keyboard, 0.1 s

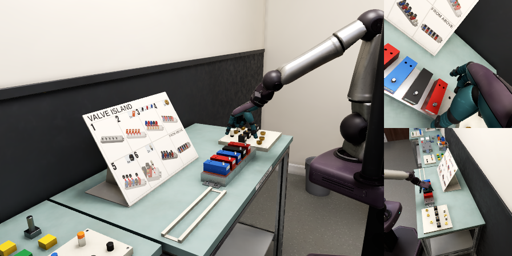R 180 362 1088, 1 100 0, -87 1 50, 71, tips 15 -12 123, 15 105 124, 6 44 75, -10 40 66, -21 39 60. Base. Camera 472, -1 29 96, 100 3 0

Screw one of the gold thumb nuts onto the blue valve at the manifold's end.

> d1 r1 s1 B -19 -7 0.0
